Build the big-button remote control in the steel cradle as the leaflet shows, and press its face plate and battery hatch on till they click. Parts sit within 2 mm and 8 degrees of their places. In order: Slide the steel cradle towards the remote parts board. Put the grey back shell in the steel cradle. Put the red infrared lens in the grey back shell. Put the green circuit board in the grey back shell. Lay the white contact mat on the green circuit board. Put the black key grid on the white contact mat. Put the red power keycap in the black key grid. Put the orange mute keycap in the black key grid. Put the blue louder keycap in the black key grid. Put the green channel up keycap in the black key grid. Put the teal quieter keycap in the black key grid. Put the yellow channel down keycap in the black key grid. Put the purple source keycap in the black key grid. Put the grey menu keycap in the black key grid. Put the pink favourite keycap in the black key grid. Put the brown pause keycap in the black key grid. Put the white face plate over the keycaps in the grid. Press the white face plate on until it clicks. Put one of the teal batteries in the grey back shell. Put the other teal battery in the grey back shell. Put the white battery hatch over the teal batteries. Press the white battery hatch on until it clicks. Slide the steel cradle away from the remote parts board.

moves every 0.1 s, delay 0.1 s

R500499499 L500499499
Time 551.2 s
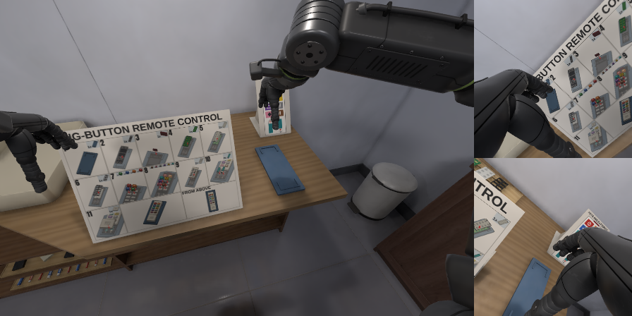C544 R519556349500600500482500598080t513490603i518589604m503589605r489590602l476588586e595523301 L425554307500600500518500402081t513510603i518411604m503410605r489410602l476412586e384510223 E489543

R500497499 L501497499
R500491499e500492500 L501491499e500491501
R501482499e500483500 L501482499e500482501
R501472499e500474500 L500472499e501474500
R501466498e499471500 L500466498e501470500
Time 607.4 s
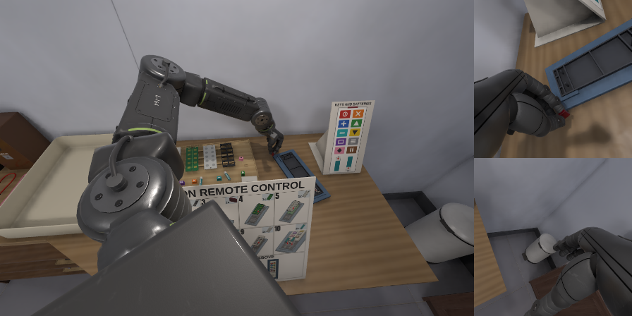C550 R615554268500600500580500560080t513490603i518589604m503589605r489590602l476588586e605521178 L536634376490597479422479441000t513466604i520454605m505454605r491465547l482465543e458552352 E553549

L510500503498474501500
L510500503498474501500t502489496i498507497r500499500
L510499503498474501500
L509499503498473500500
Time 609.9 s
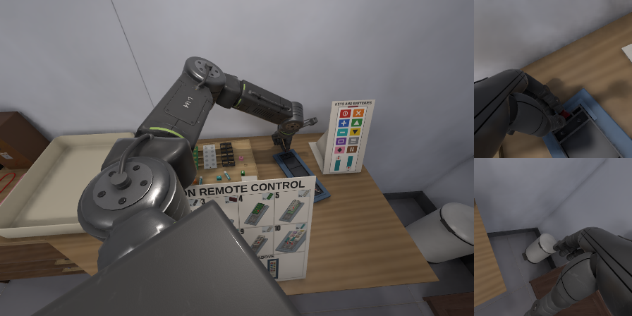C550 R615553268500600500580500560080t513490603i518589604m503589605r489590602l476588586e605521178 L550636381525594475527468409000t513466604i520454605m505454605r491464547l482465543e479553353 E553549

hold
hold
hold
L499500498499501500500
L499501498498502499500
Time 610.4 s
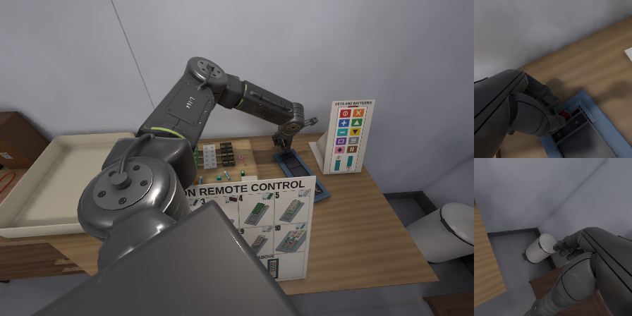C550 R615553268500600500580500560080t513490603i518589604m503589605r489590602l476588586e605521178 L551636381526593476530468410000t513466604i520454605m505454605r491464547l482465543e480554353 E553549

L498503498498503499500
L498505498498503499500
L499506498
L499506498
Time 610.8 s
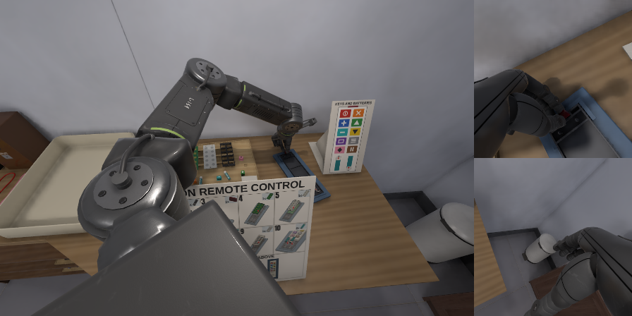C550 R615553268500600500580500560080t513490603i518589604m503589605r489590602l476588586e605521178 L550638380526593473527466410000t513466604i520454605m505454605r491464547l482465543e480554353 E553549

L500505499
L499503500501500500500t500489496i499506498m499505498
L499501500503500501500
L499500499505499502500
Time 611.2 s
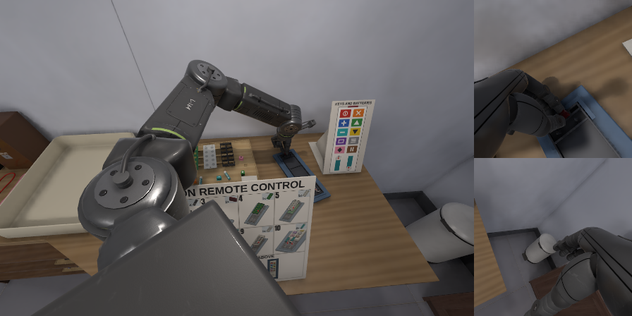C550 R615553268500600500580500560080t513490603i518589604m503589605r489590602l476588586e605521178 L550639380526593473527466410000t513466604i520454605m505454605r491464547l482465543e480555353 E553549

L499500497508499503500
L500500497510498504500
L501499496512498505500
L501499496513498505500
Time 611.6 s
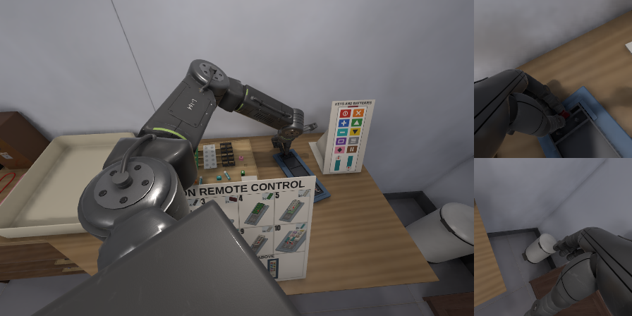C550 R615553268500600500580500560080t513490603i518589604m503589605r489590602l476588586e605521178 L550639380523595480529474408000t513466604i520454605m504454605r491464547l482465543e481555353 E553549

L501499495514498505500
L501500495513498505500
L500500495512498506500
L500500496509498506500e516500497
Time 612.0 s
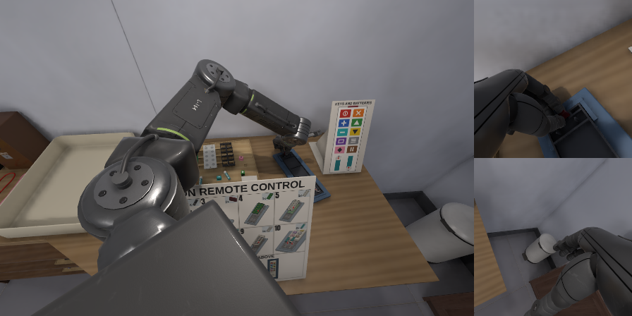C550 R615553268500600500580500560080t513490603i518589604m503589605r489590602l476588586e605521178 L550639380517598496532491406000t513466604i520454605m504454605r491464547l482465543e485555352 E553549

L500500497505499508500e519499496
L501501499501500509500
L502501500498500510500
L502501500496500510500
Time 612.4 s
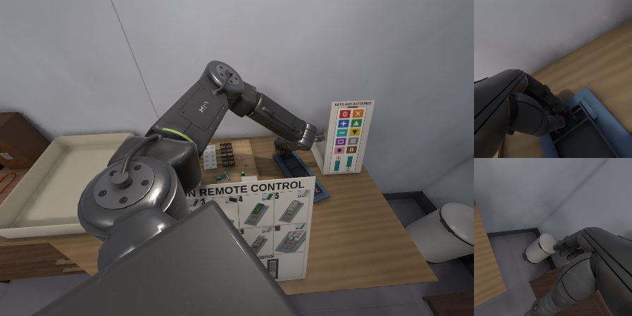C550 R615554268500600500580500560080t513490603i518589604m503589605r489590602l476588586e605521178 L550640379510600500533497406000t513466604i520454605m504454605r491464547l482465543e489555351 E553549

L502501500497500508500
L501501500497500506500t501492497i499505498m500503499
Lt500497499i500502499m500501499
L500501499t500501500i500499500m500499500
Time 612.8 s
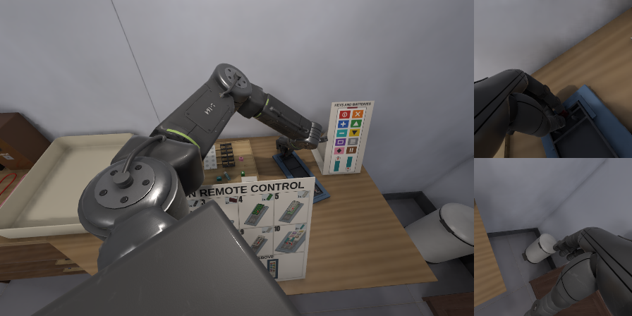C550 R615554268500600500580500560080t513490603i518589604m503589605r489590602l476588586e605521178 L551641380501600497534496406000t513467604i520454605m504454605r491464547l482465543e494556350 E553549

Lt500501500i500498500m500498500
Lt500501500i500498500m500498501
Lt500502500i500497500m500497501
Lt500505500i500494500m500494501r500501501l500500501
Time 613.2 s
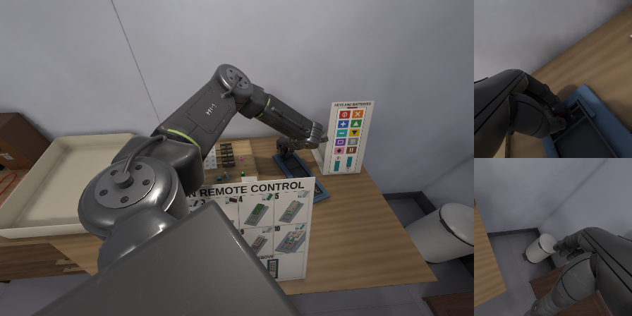C550 R615554268500600500580500560080t513490603i518589604m503589605r489590602l476588586e605521178 L551641379500600496534496406003t513469605i520452605m504453604r491464547l482465543e494556350 E553549

Lt500505500m500492501r500502503l501502502
Li500497500m501491501r500501505l500501504
L499500500m501495501l500501503
Lt500502500m501500500r500500502
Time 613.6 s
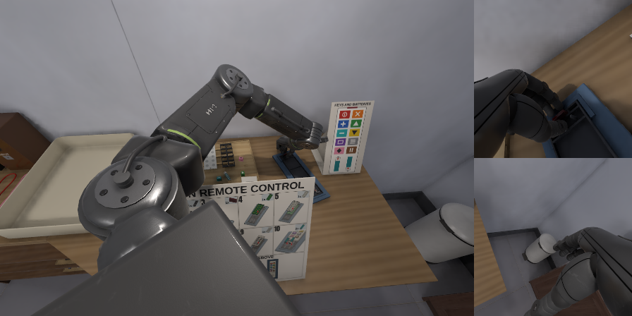C550 R615554268500600500580500560080t513490603i518589604m503589605r489590602l476588586e605521178 L551641379500600496534496406014t513473605i520447605m505445605r492466551l482467546e494556350 E553549

L499496499501500500500m500502500r500500502l500500503
L499488499t500502500m500502500
L499480499503500500500r500500502
L500472499504500500500r500500502
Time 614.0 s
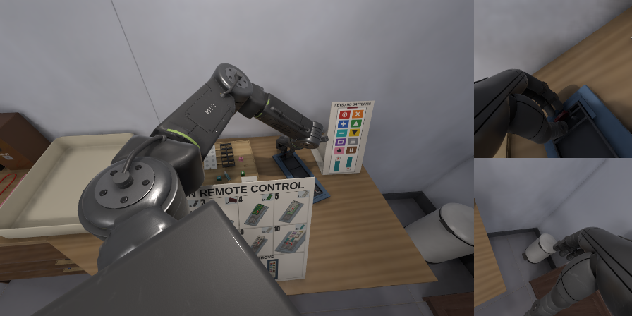C550 R615554268500600500580500560080t513490603i518589604m503589605r489590602l476588586e605521178 L551640379500600497534497406015t513474604i520447605m505447605r492466553l482467549e494556350 E553549

L500473499504500500500t500499500l501500501
L500480499t500499500
hold
Lr500501501
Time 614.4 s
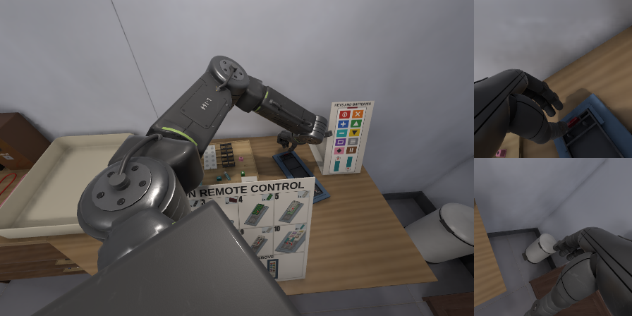C550 R615554268500600500580500560080t513490603i518589604m503589605r489590602l476588586e605521178 L551633379500600500534500406014t513474604i520447605m505447605r492466555l482467550e492552351 E553549

hold
L499499499
hold
Lt500501500i500499501
Lt500508501i500491502m499505497
Lt499520502i498478502m499515482
Lt500530500i496471499m500517467
